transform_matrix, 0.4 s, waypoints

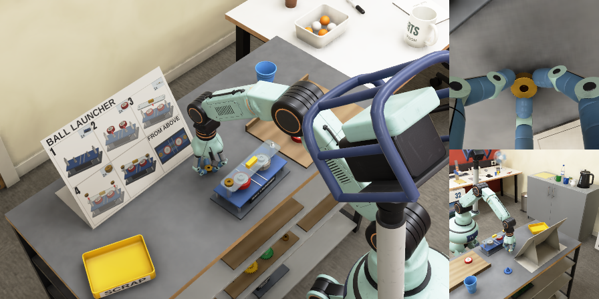R 549 -91 17, -1 1 -100, 97 26 -1, 21, tips 0 -18 146, 16 9 146, -16 9 145. Base. Camera -67 864 1367, 34 -58 -75, -87 -49 -2
matrix: -0.259 0.966 -0.010 0.549 0.966 0.259 0.007 -0.091 0.010 -0.008 -1.000 0.017; gripper: 0.021; thumb: 0.000 -0.018 0.146; index: 0.016 0.009 0.146; middle: -0.016 0.009 0.145
base: 0.000 0.000 0.000

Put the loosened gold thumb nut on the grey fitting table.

matrix: -0.257 0.966 -0.009 0.549 0.966 0.258 0.008 -0.090 0.010 -0.007 -1.000 0.015; gripper: 0.031; thumb: 0.000 -0.025 0.146; index: 0.021 0.011 0.146; middle: -0.021 0.012 0.146
